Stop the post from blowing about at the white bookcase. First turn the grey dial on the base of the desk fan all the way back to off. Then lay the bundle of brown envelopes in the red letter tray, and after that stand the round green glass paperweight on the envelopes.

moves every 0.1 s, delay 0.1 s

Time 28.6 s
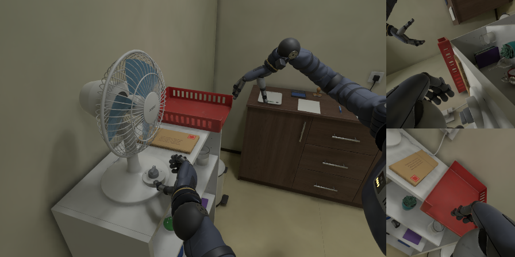C533 R555601464500600500406500533096t515488623i521606624m504606625r487607622l472604602e643593482 L481619374428531562436505423052t515486624i521419625m504420625r488419622l472417610e536602256

hold
Li500501500
L498501502
L494503505t500499500r500501500l500501500
L488506509m500501500
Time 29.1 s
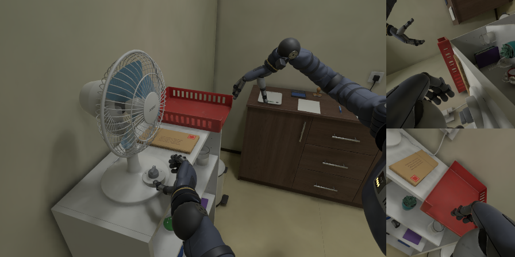C533 R556601464500600500406500533096t515488623i521606624m504606625r487607622l472604602e643593482 L480620374428531562436505423052t515487624i521420625m504420625r488419622l472417610e536602256

L484508513m499500500r500502500l500502500
L483508514t501495500i500503500m500501500
L483506513t500498500i500502500m500502500
L488505509t500495500i500503500r500501500l500501500
L493502505t500501500i499500500
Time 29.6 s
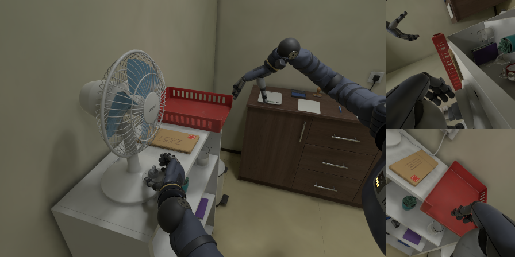C533 R555601464500600500406500533096t515488623i521606624m504606625r487607622l472604602e643593482 L472623381428531562436505423047t515483624i521422626m504421625r488421622l472419610e533607266

hold
Li500499500
Lt500496500i500505500m500504500r500504500l500503500
L500500500t500489500i500512500m500512500r500512500l500510500
Lt500489500i500512500m500512500r500512500l500510500
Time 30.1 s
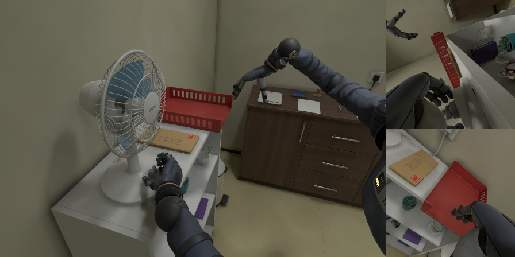C533 R555601464500600500406500533096t515488623i521606624m504606625r487607622l472604602e643593482 L471624381428531562436505423042t515482624i521425626m504424625r488424622l472422610e533608268

Lt500490500i500506500m500507500r500507500l500510500
Lt500501500i500501499m500500499r500504500
Lt501496498i500504498m500501498
Lt501489497i500508498m500503498
Lt501487497i500509498m500505499
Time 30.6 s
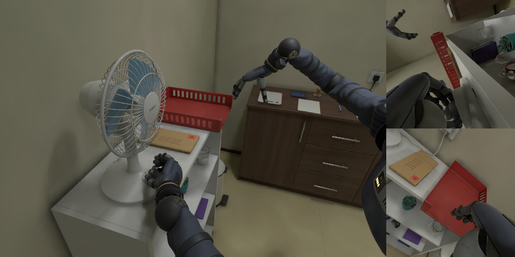C533 R556601464500600500406500533096t515488623i521606624m504606625r487607622l472604602e643593482 L471624382428531562436505423028t515474624i521432625m504430625r488435622l472434610e533608268

Lt501487497i500510498m500506499r500502500l501501500
Lt501487497i500511498m500507499r500503500l501503500
hold
Li499511497
Lt501486496
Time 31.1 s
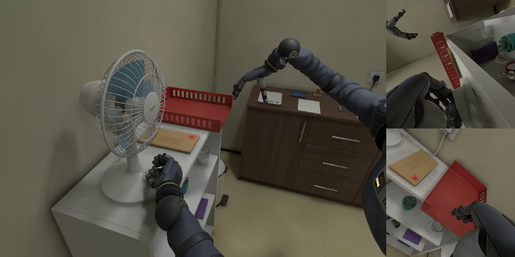C533 R556601464500600500406500533096t515488623i521606624m504606625r487607622l472604602e643593482 L471624382428531562436505423026t515473624i521433626m504431626r488438622l473436610e533608268

hold
L500500500500498500500
L500500500500494500500
L500500501500491500500
L501500501500490500500
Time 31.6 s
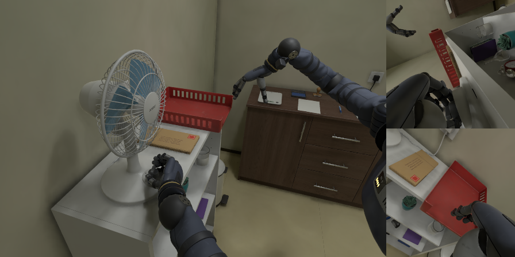C533 R556601464500600500406500533096t515488623i521606624m504606625r487607622l472604602e643593482 L471624382424531558441505420026t515472624i521433625m504431626r488438622l473437610e532606267

L501500502500491500500
L502500503500491499500
L503500503500490499500
L502500503500488500500
L501500502500486500500e501448531
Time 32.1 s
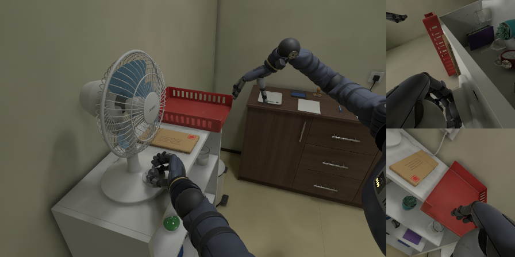C533 R555601463500600500406500533096t515488623i521606624m504606625r487607622l472604602e643593482 L471624382415531543457506410026t515473624i521433625m504432626r488438622l473437610e530584270

L501499502499483500500e502462532
L500499503499481500500e502474530
L500500503499480500500e501484529
L500500503500480500500e499495526
L500500503500480500500e498502523
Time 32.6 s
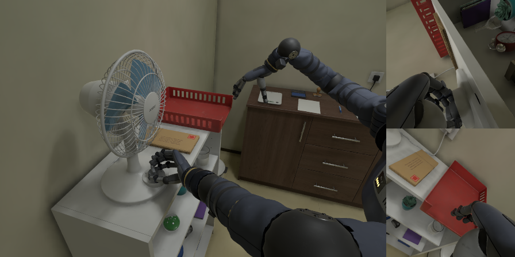C533 R556601464500600500406500533096t515488623i521606624m504606625r487607622l472604602e643593482 L471624382406531513488505401026t515473624i521433625m504432626r488438622l473437610e531565286

L500500503500480500500e496511521
L500500503500480500500e495517520
L500500503500480500500e496517523
L499500502500480500500
L499500503500480500500
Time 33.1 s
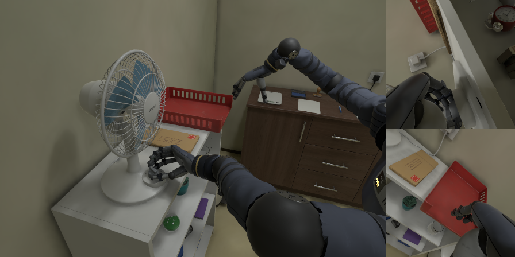C533 R555601464500600500406500533096t515488623i521606624m504606625r487607622l472604602e643593482 L471624383407531478525505403026t515473624i521433625m504432626r488438622l473437610e529570297

L499500503500481500500e502511531
L498500503500481500500e502517529
L498500502500480500500
L498500502500480501500
L498500502500481501500
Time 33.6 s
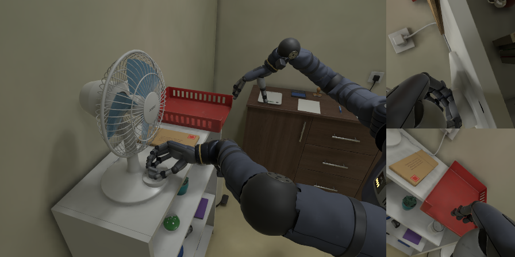C533 R556601464500600500406500533096t515488623i521606624m504606625r487607622l472604602e643593482 L471624383422531446558505419026t515473624i521433625m504432626r488438622l473437610e530577314

L498500502500482500500
L498500501500486500500
L499500501500490500500
Le503507509
hold
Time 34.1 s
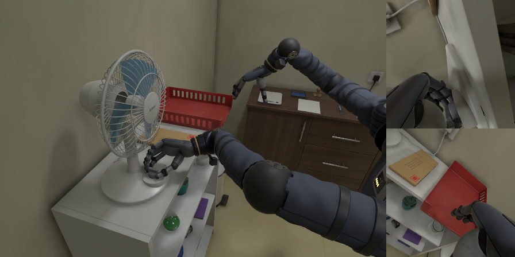C533 R555601464500600500406500533096t515488623i521606624m504606625r487607622l472604602e643593482 L471624383438531428577505436026t514474624i521434625m504433625r488438622l473437610e534583328

hold
hold
L501500500
hold
hold
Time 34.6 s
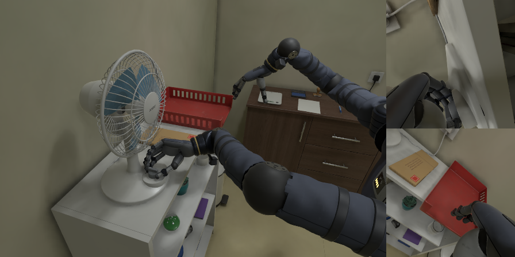C533 R555601464500600500406500533096t515488623i521606624m504606625r487607622l472604602e643593482 L471624383438531428577505436025t514474624i520434625m504433625r488438622l473437610e535583328

L501499500500499500500
hold
hold
hold
hold
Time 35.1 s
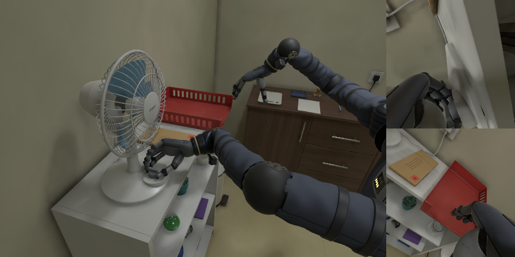C533 R555601464500600500406500533096t515488623i521606624m504606625r487607622l472604602e643593482 L471624383439531427577505437025t514474624i521434625m504433625r488438622l473437610e535584328

hold
Lt503485496m501504498
hold
hold
hold
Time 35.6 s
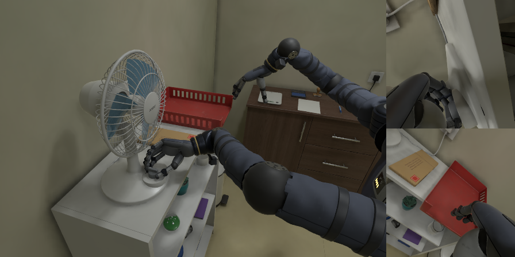C533 R555601464500600500406500533096t515488623i521606624m504606625r487607622l472604602e643593482 L471624383439531427577505437025t514474624i521434625m504433625r488438622l473437610e535584328

hold
hold
hold
hold
hold
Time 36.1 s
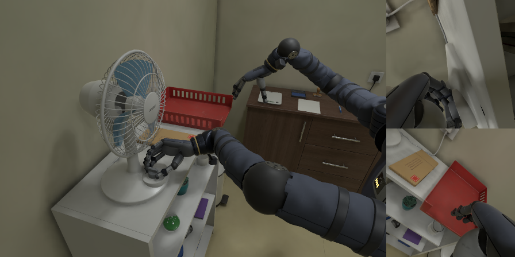C533 R555601464500600500406500533096t515488623i521606624m504606625r487607622l472604602e643593482 L471624383439531427577505437025t514474624i521434625m504433625r488438622l473437610e535584328

hold
hold
hold
Lt504485496
hold
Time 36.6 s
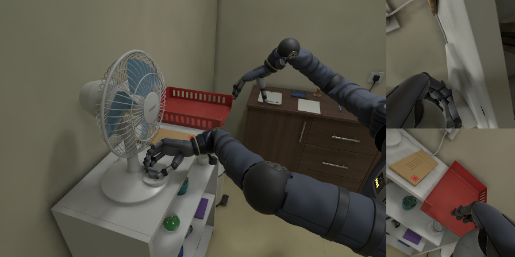C533 R555601464500600500406500533096t515488623i521606624m504606625r487607622l472604602e643593482 L471624383439531427577505437025t514474624i521434625m504433625r488438622l473437610e535584328

hold
hold
hold
hold
hold
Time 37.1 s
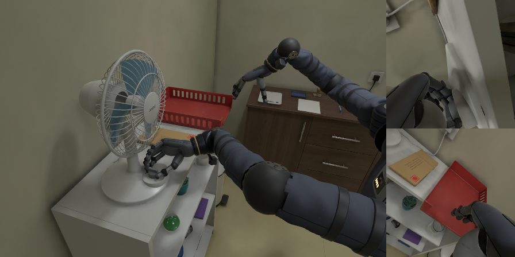C533 R555601464500600500406500533096t515488623i521606624m504606625r487607622l472604602e643593482 L471624383439531427577505437025t515474624i521434625m504433625r488438622l473437610e535584328

hold
hold
hold
hold
hold
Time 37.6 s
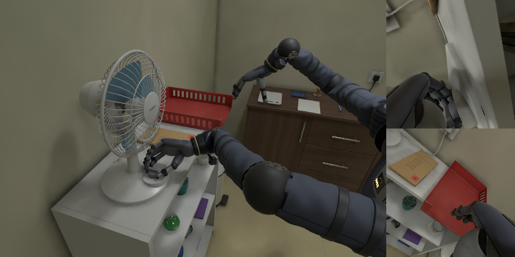C533 R555601464500600500406500533096t515488623i521606624m504606625r487607622l472604602e643593482 L471624383439531427577505437025t515474624i521434625m504433625r488438622l473437610e535584328

hold
hold
hold
hold
hold
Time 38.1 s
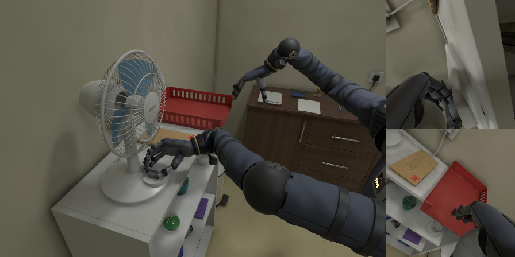C533 R555601464500600500406500533096t515488623i521606624m504606625r487607622l472604602e643593482 L471624383439531427577505437025t515474624i521434625m504433625r488438622l473437610e535584328

hold
hold
hold
hold
hold
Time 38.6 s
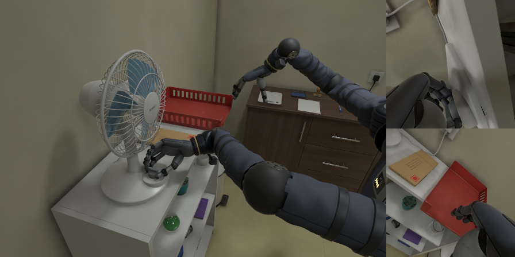C533 R555601464500600500406500533096t515488623i521606624m504606625r487607622l472604602e643593482 L471624383439531427577505437025t515474624i521434625m504433625r488438622l473437610e535584328

hold
hold
hold
hold
hold
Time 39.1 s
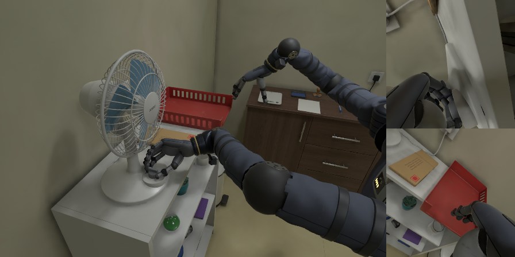C533 R555601464500600500406500533096t515488623i521606624m504606625r487607622l472604602e643593482 L471624383439531427577505437027t515474624i521433625m504433625r488438622l473437610e535584328

Lt503490498i500506499m500503499
Lt501498500i500501500m500501500
Lt500501500i500499500m500499500r500499500l500499500
Lt500502500i500498500m500498500r500497500l500497500
Lt500503500i500497500m500497500r500496500l500496500
Lt500505500i500495500m500495500r500493500l500493500
L500500500t500505500i500495500m500495500r500489500l500489500
Ll500490500
Li500498500r500494500
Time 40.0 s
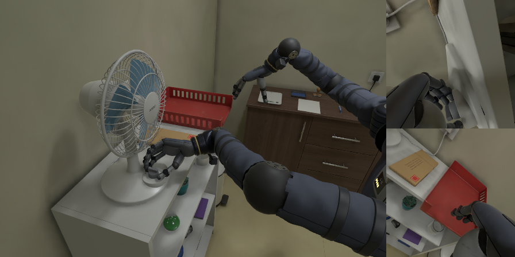C533 R556601464500600500406500533096t515488623i521606624m504606625r487607622l472604602e643593482 L471624383439531427577505437038t515480624i521427625m504427625r488430622l473428610e535584328

hold
hold
hold
L504497504t500502500i500499500m500498500r500499500l500499499e500505501
L509494510t500504500i500497500m500496500r500497500l500497499e501510503
R501502500497500501500 L518494516501500500500e503513508
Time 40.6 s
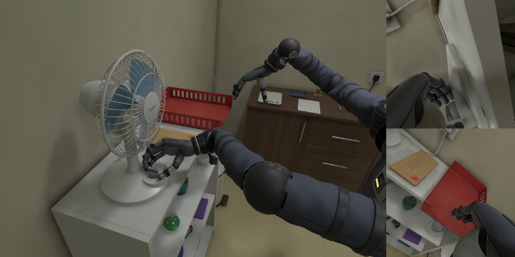C533 R555601464500600500406500533096t515488623i521606624m504606625r487607622l472604602e643593482 L471623384439531427577505437042t515481624i521425625m504425625r488424622l473422609e535584329

R503504499492501502500 L527495518502500499500l500498500e504515511
R505506498485503504500 L537495509504498497500
R506507496478504507500 L543492495507496496500
R505506491470506510500 L545486482510496495500
R505505485464509511500 L545482473512495494500
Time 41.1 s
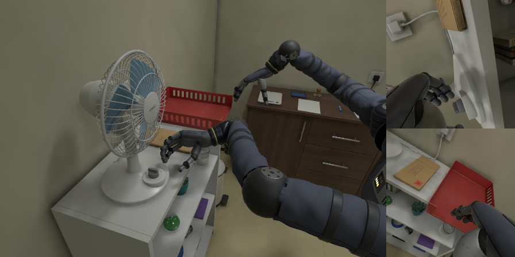C533 R557603462494598479407502536096t515488623i521606624m504606625r487607622l472604602e652593482 L487620389442538428579506439048t514485624i521422625m504421625r488421622l473419609e535589330

R502502483461512511500 L544480470512495494500e493468477
R499500484460513510500 L543481469511494493500e499443478
R496499486460514509500 L538481465511493493500e503439474
R494498488460515508500 L532483461513493492500e502453465
R491499487460515505500 L523485455514493491500e502461456
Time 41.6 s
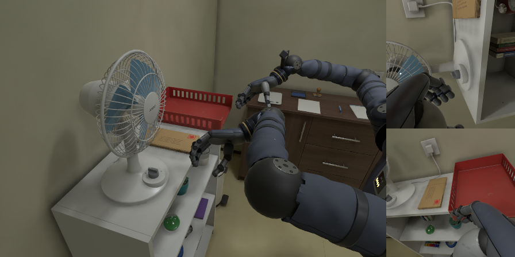C533 R556603452467559426414515550096t515488623i521606624m504606625r487607622l472604602e672587478 L510612374452559435584510447048t514485624i521422625m504421625r488421622l473419609e532570317

R488501487461515503500 L515487452514493491500e505464449
R486504487461516502500 L508490459512494492500e507472454
R486507489460516500500 L504494471509495494500e508480466
R485509489460515498500 L502497486
R483510488460514496500
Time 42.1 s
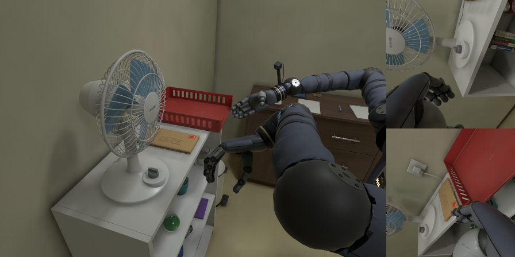C533 R549601445442497419428549549096t515488623i521606624m504606625r487607622l472604602e674586477 L519606354467578446590509458048t514485624i521422625m504421625r488421622l473419609e535554294

R479510487460513495500
R476510486460512494500
R473508485460512492500
R469506486461513491500
R463505491462514489500
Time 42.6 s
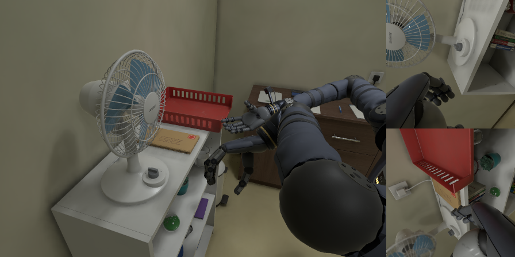C533 R536605440423454456443581515096t515488623i521606624m504606625r487607622l472604602e662596480 L519606353468578447591509459048t514485624i521422625m504421625r488421622l473419609e535553292

R457505495463514486500
R453503500465516484500
R451503505467517481500
R453503509468518478500 L500500499
R457503510470519476500
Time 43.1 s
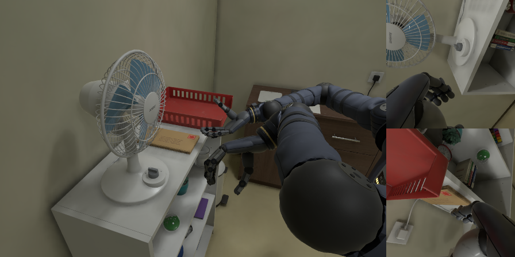C533 R512607441407465510464588470096t515488623i521606624m504606625r487607622l472604602e634603480 L519606353468578446591509459048t514485624i521422625m504421625r488421622l473419609e535553293

R463503510471519475500
R468503509470519475500
R474503505469518476500
R479504501469517477500
R483505497468517478500
